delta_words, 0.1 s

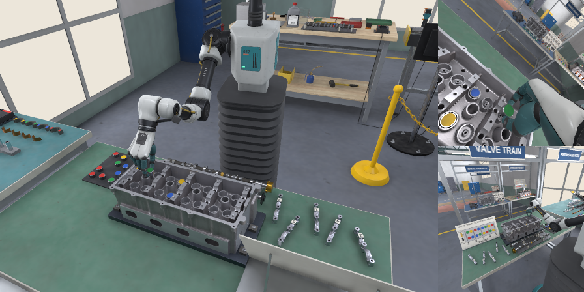R -261 656 813, 0 100 0, -30 0 -95, 13, tips 15 27 124, 16 64 125, 6 45 63, -10 42 56, -22 42 51. Base. Camera 853, -1 57 82, 100 3 0

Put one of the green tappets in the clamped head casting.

R right 25 down 21 near 26 cw 1 close 13t502518494i502483494m500499501r500500500l501499501 B500500500
